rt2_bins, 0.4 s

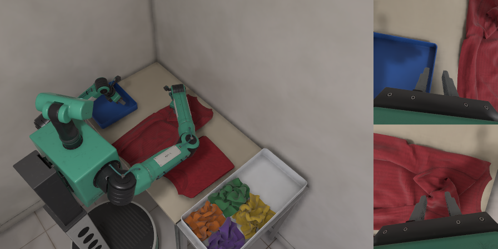R 722 63 104, 12 16 -98, 97 19 15, 42. L 512 333 150, 42 -6 -90, -14 -99 0, 30. Base. Camera -163 -810 1543, 46 41 -79, 67 -74 0

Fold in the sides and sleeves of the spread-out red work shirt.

0 147 135 118 144 138 80 155 128 128 128 128 128 128 185 128 128 128
